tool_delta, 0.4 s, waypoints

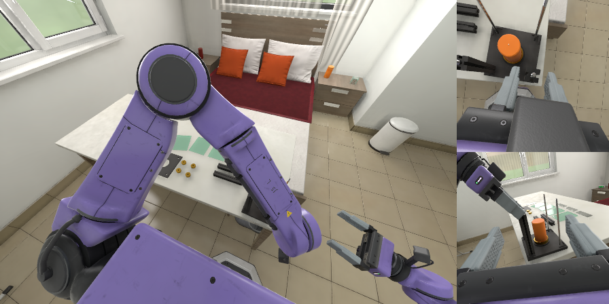R 330 505 115, -77 -4 63, 63 0 77, 94. L 178 515 178, 22 84 50, 91 1 -41, 41. Base. Camera 693, 0 78 63, 100 0 0

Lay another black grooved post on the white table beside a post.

R500499500500500500500 L499501501500500500500 B500500500
